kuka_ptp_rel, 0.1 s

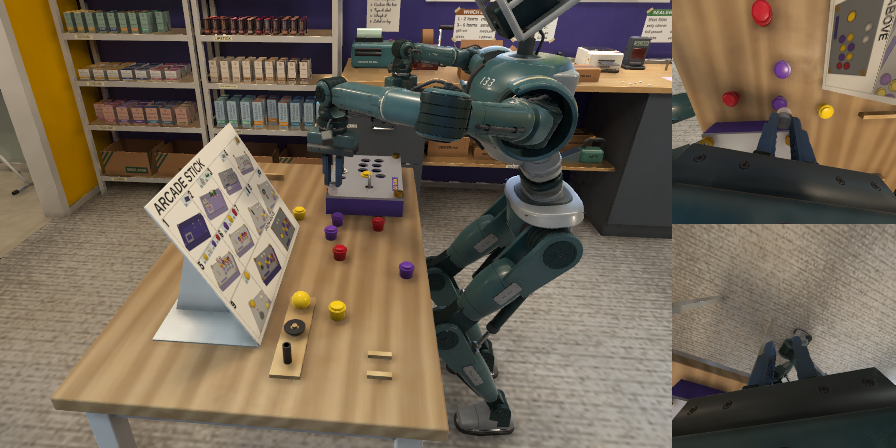R joints 113 95 -102 124 -85 101 82, 310 -410 123, 0 0 -100, -79 -61 0, 25. L joints 109 45 -106 97 -77 86 -56, 481 223 126, 0 0 -100, 96 -27 0, 17. Torso joints 326. Base. Camera 378 1232 572, 8 -87 -49, -100 -10 0

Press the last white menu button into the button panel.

L: PTP_REL {A1 -0.51, A2 -3.18, A3 0.71, A4 -0.61, A5 0.28, A6 -0.27, A7 2.58}
L: GRIP(0.0)
